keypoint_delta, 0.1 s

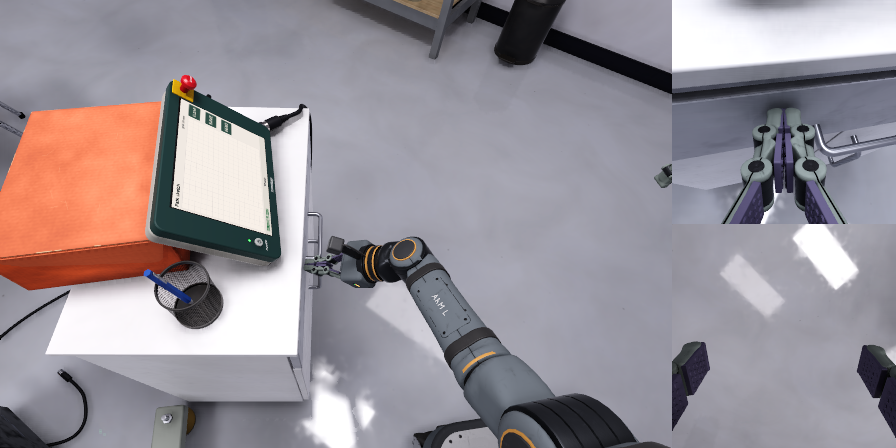R 642 500 414, 0 100 0, -99 0 -13, 106. L -26 688 326, -74 62 25, 19 -16 97, 0. Camera 789, 2 85 53, 100 -3 0

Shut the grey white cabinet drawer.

R500500500504500501495500500 L494499501
